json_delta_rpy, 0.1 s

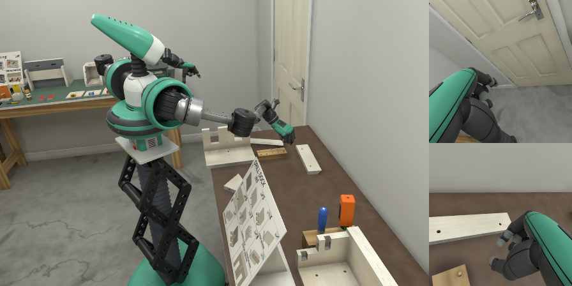R 605 -255 116, 19 4 -98, 29 -96 2, 9, tips 15 30 124, 15 63 125, 6 43 74, -10 40 66, -21 39 60. L 448 355 338, 17 2 -98, -98 -9 -17, 71, tips 15 12 123, 15 -104 124, 7 -44 74, -10 -40 66, -21 -39 59. Base. Camera -518 -1338 971, 47 74 -48, 82 -57 -8

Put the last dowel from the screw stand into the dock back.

{"right": {"position": {"x": 6.5, "y": 12.7, "z": -8.5}, "rotation": {"roll": 0.0, "pitch": 0.1, "yaw": -0.3}}}
